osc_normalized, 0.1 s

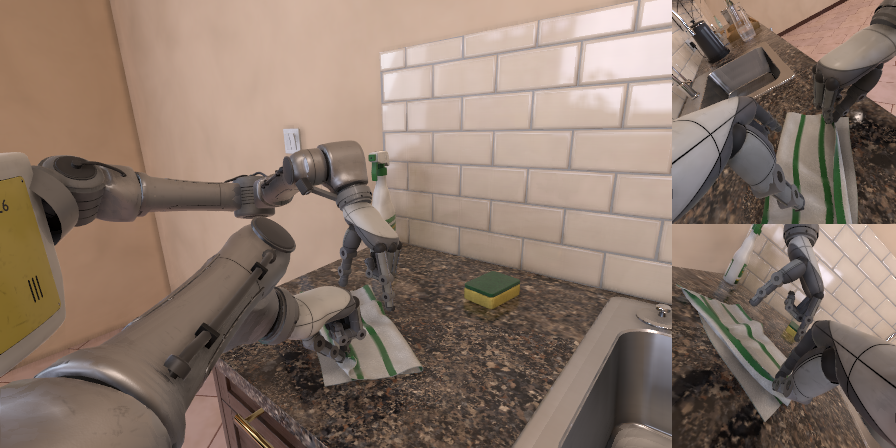R 576 43 948, 27 25 -93, 69 62 37, 0, tips 17 42 134, 18 54 134, 7 49 68, -11 46 60. L 615 147 990, -19 -10 -98, -69 72 6, 66, tips 10 5 134, 16 -109 135, 6 -47 80, -11 -43 72. Camera 596 -445 1284, -3 96 -28, 100 1 -7

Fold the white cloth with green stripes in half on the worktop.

[0.000, 0.000, 0.000, 0.000, 0.000, 0.000, 1.00, 0.000, 0.000, 0.000, 0.000, 0.000, 0.000, 0.000, 0.000, 0.000, 0.000, 0.000, 0.000, 0.012, -0.033, 0.000, 0.000, 0.000, 0.000, -0.02, 0.004, -0.026, -0.002, -0.003, 0.019, -0.001, 0.000, 0.000, 0.000, 0.000, 0.000, 0.000]
